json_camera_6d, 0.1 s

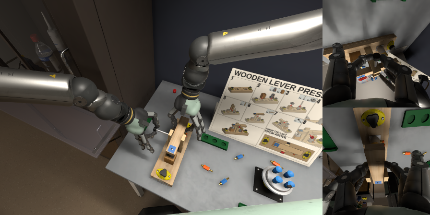R 80 75 623, -11 79 60, 91 32 -25, 29, tips 0 -24 144, 23 86 142, 0 23 146, -23 78 145. L -25 85 621, 55 37 74, 37 -91 18, 12, tips 0 16 144, 23 -84 143, 0 -14 146, -23 -80 145. Base. Camera 666, 0 -62 -79
{"right": {"position": [0.080, 0.075, 0.623], "rotation": [0.389, -0.517, 0.762, 0.914, 0.319, -0.250], "gripper": 0.029, "thumb": [0.000, -0.024, 0.144], "index": [0.023, 0.086, 0.142], "middle": [0.000, 0.023, 0.146], "ring": [-0.023, 0.078, 0.145]}, "left": {"position": [-0.025, 0.085, 0.621], "rotation": [-0.744, -0.179, 0.644, 0.374, -0.910, 0.179], "gripper": 0.012, "thumb": [0.000, 0.016, 0.144], "index": [0.023, -0.084, 0.143], "middle": [0.000, -0.014, 0.146], "ring": [-0.023, -0.080, 0.145]}, "base": [0.000, 0.000, 0.000]}

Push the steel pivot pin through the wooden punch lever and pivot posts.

{"right": {"position": [0.080, 0.075, 0.622], "rotation": [0.389, -0.516, 0.763, 0.914, 0.319, -0.250], "gripper": 0.014, "thumb": [0.000, 0.002, 0.133], "index": [0.023, 0.086, 0.142], "middle": [0.000, -0.016, 0.126], "ring": [-0.023, 0.078, 0.145]}, "left": {"position": [-0.021, 0.087, 0.620], "rotation": [-0.744, -0.179, 0.644, 0.374, -0.910, 0.179], "gripper": 0.000, "thumb": [0.000, 0.002, 0.138], "index": [0.023, -0.089, 0.140], "middle": [0.000, 0.007, 0.136], "ring": [-0.023, -0.080, 0.145]}, "base": [0.000, 0.000, 0.000]}
